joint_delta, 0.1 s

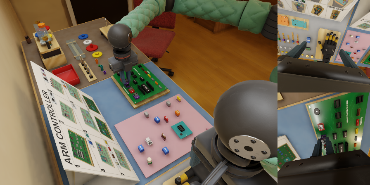R joints 93 63 -85 104 93 -96 129, 754 -408 55, 0 0 -100, -100 -4 0, 14. L joints 104 37 -83 93 -78 105 -122, 806 147 233, 0 0 -100, 0 -100 0, 110. Torso joints 452. Camera 975 213 628, -29 -65 -71, -89 46 -6

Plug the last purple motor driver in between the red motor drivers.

R499501500501499501500494
